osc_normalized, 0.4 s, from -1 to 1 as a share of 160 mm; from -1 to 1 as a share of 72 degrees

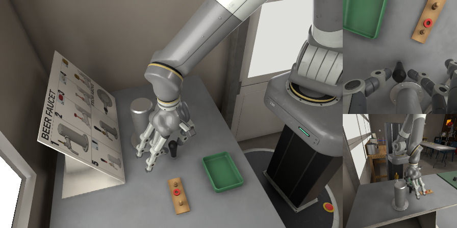R 480 -94 71, 0 0 -100, 99 16 0, 34, tips 0 -30 175, 30 103 173, 0 27 177, -30 103 173. Camera 647 355 678, -25 -67 -70, -91 41 -6

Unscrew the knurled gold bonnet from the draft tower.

[0.000, 0.001, 0.319, 0.000, -0.002, -0.069, 0.50, 0.000, 0.009, 0.000, 0.000, 0.069, -0.058, 0.000, 0.000, 0.000, 0.000, 0.076, -0.057]
